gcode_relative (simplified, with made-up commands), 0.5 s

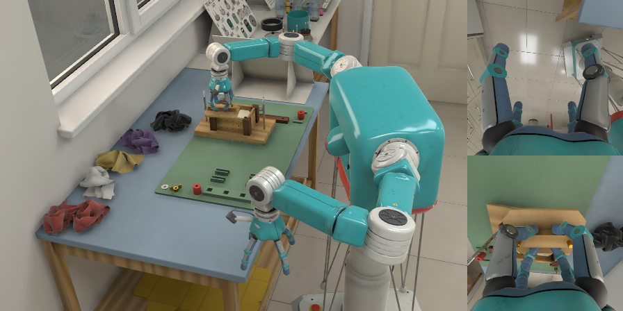R 479 -450 163, 1 0 -100, 53 -85 0, 31, tips 0 -24 122, 24 0 122, 0 21 122, -20 0 123. L 384 397 217, 0 0 -100, 51 -86 0, 126, tips 0 73 123, 73 0 123, 0 -73 123, -73 0 123. Base. Camera 460 1419 1224, -1 -82 -57, -100 5 -6

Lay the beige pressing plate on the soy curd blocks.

T1 G91 G1 X-36.3 Y-55.1 Z-0.3 A-0.1 B0.3 C-8.6 S16.4
T1 M100 (index) 0.9 1.0 1.1
T1 M100 (ring) 0.0 0.0 1.0
